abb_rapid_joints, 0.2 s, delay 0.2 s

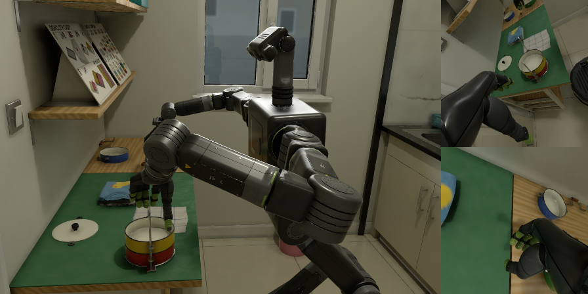R joints 81 88 -92 84 81 -53 29, 416 -600 105, -16 13 -98, 87 -45 -20, 29, tips 15 25 124, 21 70 125, 4 69 125, -13 70 122, -27 71 110. L joints 99 82 -79 107 121 -79 -43, 382 333 295, 0 0 -100, -35 94 0, 96, tips 15 12 123, 21 -106 124, 4 -106 125, -13 -107 122, -28 -104 102. Torso joints 274. Base. Camera 364 1099 700, -14 -94 -31, -99 14 3
T_ROB_R: MoveAbsJ [81.5,87.8,-91.5,83.7,81.1,-53.1,28.6], vmax, fine, tool0;
T_ROB_R: g_MoveTo 29.3;
T_ROB_R: Set_thumb [14.6,25.0,124.4];
T_ROB_R: Set_index [21.4,69.6,125.5];
T_ROB_R: Set_middle [3.7,69.1,125.2];
T_ROB_R: Set_ring [-12.6,70.0,121.8];
T_ROB_R: Set_little [-27.1,71.2,109.7];
T_ROB_L: MoveAbsJ [99.1,81.9,-78.6,106.5,121.4,-79.1,-42.9], vmax, fine, tool0;
T_ROB_L: g_MoveTo 96.0;
T_ROB_L: Set_thumb [15.0,12.0,123.1];
T_ROB_L: Set_index [21.1,-105.7,124.2];
T_ROB_L: Set_middle [4.0,-106.2,125.3];
T_ROB_L: Set_ring [-12.5,-106.9,121.5];
T_ROB_L: Set_little [-28.1,-104.4,102.2];
Set_torso [273.9];
Set_base [0.0,0.0,0.0];

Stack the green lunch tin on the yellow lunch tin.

T_ROB_R: MoveAbsJ [80.1,88.1,-91.4,78.5,85.2,-51.2,21.9], vmax, fine, tool0;
T_ROB_R: Set_thumb [14.6,25.1,124.2];
T_ROB_R: Set_index [21.3,70.3,125.1];
T_ROB_R: Set_middle [3.8,69.7,124.8];
T_ROB_R: Set_ring [-12.6,70.3,121.7];
T_ROB_R: Set_little [-27.0,71.3,109.7];
Set_base [0.0,0.1,0.0];
